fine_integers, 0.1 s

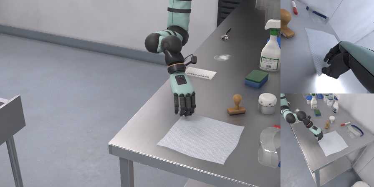R 413 186 29, 4 3 -100, 72 69 5, 19, tips 15 30 124, 22 64 125, 5 64 125, -12 64 122, -32 65 109. Base. Camera 1666 658 861, -77 -40 -50, -45 89 -2
41293,18613,2903,12273,28682,662,1867,1483,3024,12444,2197,6392,12522,500,6388,12547,-1231,6421,12151,-3185,6508,10945,0,0,0

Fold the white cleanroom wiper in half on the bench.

41193,18602,1903,12282,28685,654,3603,1483,2024,12444,2297,7292,12522,500,7288,12547,-1331,7321,12151,-3384,7408,10945,0,0,0
